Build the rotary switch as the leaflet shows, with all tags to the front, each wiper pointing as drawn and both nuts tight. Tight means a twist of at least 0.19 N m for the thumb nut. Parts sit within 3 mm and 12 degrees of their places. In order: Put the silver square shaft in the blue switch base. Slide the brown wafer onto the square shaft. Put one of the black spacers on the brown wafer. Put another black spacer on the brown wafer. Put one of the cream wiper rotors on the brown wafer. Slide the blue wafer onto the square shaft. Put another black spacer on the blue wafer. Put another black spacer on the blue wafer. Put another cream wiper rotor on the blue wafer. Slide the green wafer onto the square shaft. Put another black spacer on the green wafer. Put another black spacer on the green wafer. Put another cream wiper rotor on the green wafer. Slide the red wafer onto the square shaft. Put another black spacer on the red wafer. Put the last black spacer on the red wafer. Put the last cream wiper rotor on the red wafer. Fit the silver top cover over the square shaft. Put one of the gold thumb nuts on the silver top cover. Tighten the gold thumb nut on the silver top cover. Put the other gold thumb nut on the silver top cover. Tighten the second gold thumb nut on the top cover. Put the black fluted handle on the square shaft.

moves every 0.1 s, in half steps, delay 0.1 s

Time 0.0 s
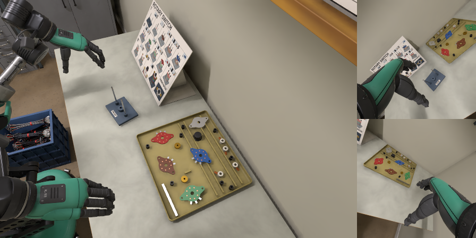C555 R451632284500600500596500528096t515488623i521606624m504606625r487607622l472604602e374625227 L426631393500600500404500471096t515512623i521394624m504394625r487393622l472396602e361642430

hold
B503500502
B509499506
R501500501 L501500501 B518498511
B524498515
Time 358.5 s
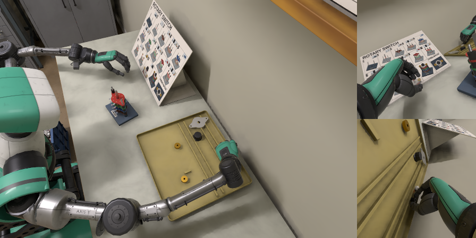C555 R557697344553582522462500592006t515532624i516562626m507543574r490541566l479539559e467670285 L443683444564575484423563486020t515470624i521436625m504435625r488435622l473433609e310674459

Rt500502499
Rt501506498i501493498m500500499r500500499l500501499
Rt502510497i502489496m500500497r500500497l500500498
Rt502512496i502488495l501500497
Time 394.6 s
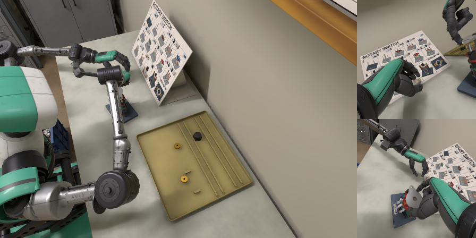C555 R444668401487599501501499600032t516516624i515580626m507545563r490543556l478542551e465653299 L443683444564575484423563486020t515470624i521436625m504435625r488435622l473433609e310673459

hold
R499502499
hold
Rt500512499
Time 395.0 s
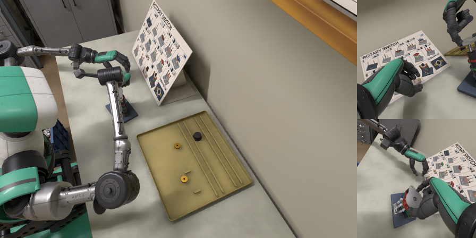C555 R443669401487599501501499600032t516516624i515580626m507545563r490543556l478542551e465653299 L443683444564575484423563486020t515470624i521436625m504435625r488435622l473433609e310673459

hold
hold
hold
R500498500500498500500
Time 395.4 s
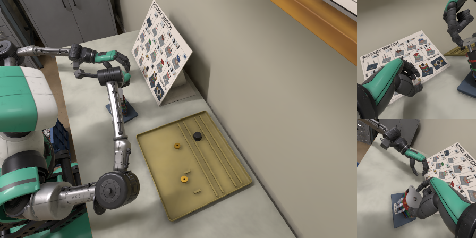C555 R443669401487599501501499600032t516516625i515580626m507545563r490543556l478542551e465654299 L443683444564575484423563486020t515470624i521436625m504435625r488435622l473433609e310673459

hold
R501498499
R501500499
hold
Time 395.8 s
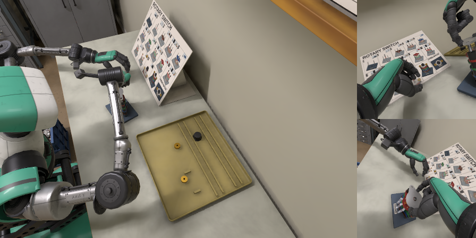C555 R444669401487599501500499600032t516516625i515580626m507545563r490543556l478542551e465654299 L443683444564575484423563486020t515470624i521436625m504435625r488435622l473433609e310673459

R500502500
R500502500
hold
R499502499
